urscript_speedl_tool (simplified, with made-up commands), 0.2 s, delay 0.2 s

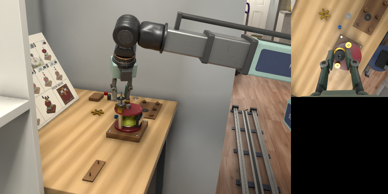R -64 337 874, -9 94 33, 96 -1 27, 28. Base. Camera 466, 2 36 93, 100 -4 0

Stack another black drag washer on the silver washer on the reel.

speedl(in_tool([-0.007, -0.005, 0.020, 0.00, 0.00, 0.00]), a=5)
rq_move(201)
set_base([0.000, 0.000, 0.00])
